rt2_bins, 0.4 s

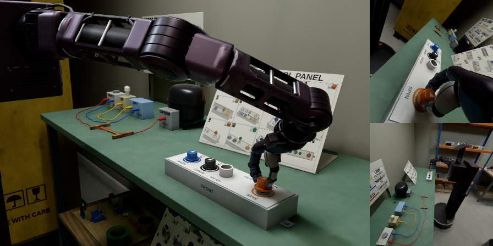R 377 -504 77, 2 2 -100, 23 97 2, 20, tips 11 23 104, 20 55 105, 6 56 105, -9 36 47, -18 35 43. Base. Camera -157 -904 380, 60 75 -26, 78 -62 0

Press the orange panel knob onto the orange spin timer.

0 128 129 119 129 129 127 240 129 128 128 128 128 128 128 128 128 128 128 128 128 128 128 128 128 128
